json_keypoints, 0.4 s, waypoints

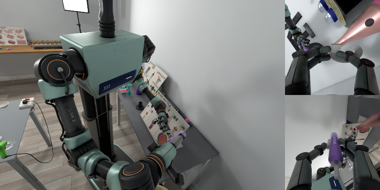R 484 -47 499, -1 94 -34, -26 -33 -91, 27, tips 0 -22 146, 12 21 147, -12 22 147. L 380 142 275, 68 -73 3, 51 44 -74, 11, tips 0 17 130, 12 -11 131, -12 -11 131. Base. Camera 538 -363 899, -47 65 -60, 76 65 10
{"right": {"points": [484.7, -160.1, 539.9, 489.6, -39.6, 520.0, 477.6, -55.1, 477.7], "thumb": [0.0, -22.0, 145.7], "index": [11.5, 21.0, 147.1], "middle": [-11.5, 22.3, 147.3]}, "left": {"points": [299.0, 230.2, 270.7, 388.3, 148.9, 263.1, 372.6, 135.4, 286.0], "thumb": [0.0, 16.7, 129.7], "index": [11.5, -11.3, 130.9], "middle": [-11.5, -11.3, 130.9]}, "base": [0.0, 0.0, 0.000]}

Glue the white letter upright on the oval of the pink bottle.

{"right": {"points": [484.7, -160.2, 539.8, 487.4, -42.2, 513.0, 479.4, -52.5, 484.9], "thumb": [0.0, -16.8, 144.1], "index": [11.5, 14.9, 145.6], "middle": [-11.5, 16.9, 146.1]}, "left": {"points": [243.6, 216.2, 158.3, 345.6, 152.4, 153.0, 342.6, 149.2, 172.5], "thumb": [0.0, 13.2, 127.5], "index": [11.5, -8.3, 129.7], "middle": [-11.5, -8.4, 129.7]}, "base": [0.0, -0.1, 0.000]}
